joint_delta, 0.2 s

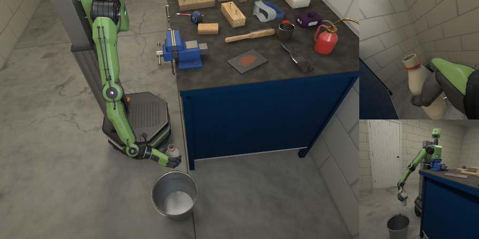R joints -11 41 24 49 112, 301 -576 577, 74 41 -54, 50 -86 4, 46, tips 15 13 124, 21 72 125, 4 77 125, -13 80 121. Torso joints 599. Camera 346 -1205 1644, -1 62 -78, 99 -9 -8

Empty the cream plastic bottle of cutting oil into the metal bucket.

R492505510501507485t502534493i499481496m500488497r501493499 T472
